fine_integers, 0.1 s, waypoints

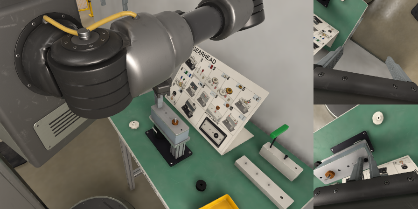R 422 -139 995, 0 0 -100, 59 80 0, 16. L 582 188 1256, 0 0 -100, 0 100 0, 110. Base. Camera -92 -473 1554, 61 41 -68, 55 -83 0
42211,-13883,99503,9810,29825,-5,1579,58242,18827,125643,1,-31413,2,11000,0,0,0

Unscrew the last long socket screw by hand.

42245,-13919,99535,17207,26270,-11,1579,58226,18852,125623,0,-31414,2,11000,0,0,1
